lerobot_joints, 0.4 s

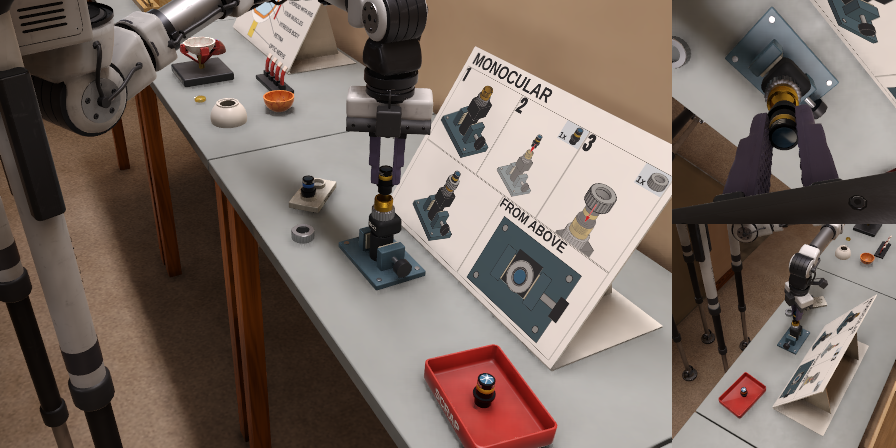R joints -12 107 82 114 71 91 32, 531 -319 151, 0 0 -100, 69 -72 0, 18. Torso joints 621. Base. Camera -81 -909 613, 56 63 -54, 75 -66 1
{"j1.pos": -12.1, "j2.pos": 106.7, "j3.pos": 81.5, "j4.pos": 114.4, "j5.pos": 71.3, "j6.pos": 90.7, "j7.pos": 32.4, "grip.pos": 17, "t1.pos": 621.3, "forward.pos": 0.0, "left.pos": 0.0, "turn_left.pos": 0.0}

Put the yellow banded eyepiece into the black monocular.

{"j1.pos": -12.3, "j2.pos": 106.3, "j3.pos": 82.2, "j4.pos": 114.8, "j5.pos": 71.9, "j6.pos": 90.2, "j7.pos": 32.4, "grip.pos": 0, "t1.pos": 621.3, "forward.pos": 0.0, "left.pos": 0.0, "turn_left.pos": 0.0}
